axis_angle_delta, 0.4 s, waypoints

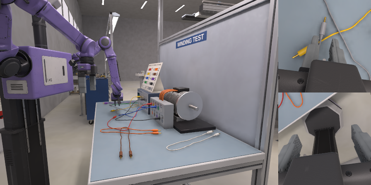R 350 -78 259, 0 0 -100, 0 -100 0, 94. L 333 473 62, -18 62 -77, 96 28 -1, 22. Base. Camera 708 -796 351, -14 98 -14, 99 14 -1

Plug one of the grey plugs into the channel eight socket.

right position: 0.0 0.0 0.0
left position: -1.2 2.7 -2.7; rotation: -0.55 -0.46 -0.70 0.2
base: 0.0 0.0 0.0
